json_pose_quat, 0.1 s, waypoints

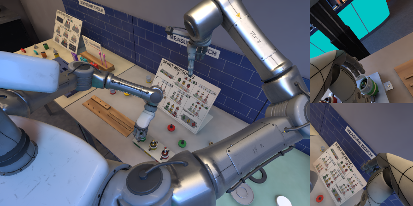R 600 -207 500, 0 0 -100, 100 0 0, 104, tips 9 -10 133, 25 112 135, 7 113 135, -11 113 131. L 504 -21 83, 0 1 -100, 99 -17 0, 52, tips 13 -16 134, 26 -85 136, 7 -85 136, -11 -44 71. Base. Camera -2 -281 892, 65 24 -72, 36 -93 1
{"right": {"position": [0.600, -0.207, 0.500], "rotation": [0.001, -0.707, -0.707, 0.000], "gripper": 0.104, "thumb": [0.009, -0.010, 0.133], "index": [0.025, 0.112, 0.135], "middle": [0.007, 0.113, 0.135], "ring": [-0.011, 0.113, 0.131]}, "left": {"position": [0.504, -0.021, 0.083], "rotation": [0.001, -0.764, -0.646, -0.003], "gripper": 0.052, "thumb": [0.013, -0.016, 0.134], "index": [0.026, -0.085, 0.136], "middle": [0.007, -0.085, 0.136], "ring": [-0.011, -0.044, 0.071]}, "base": [0.000, 0.000, 0.000]}

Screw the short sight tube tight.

{"right": {"position": [0.600, -0.208, 0.500], "rotation": [0.000, -0.707, -0.707, 0.001]}, "left": {"position": [0.503, -0.020, 0.084], "rotation": [0.002, -0.413, -0.911, 0.000], "middle": [0.007, -0.086, 0.136]}}
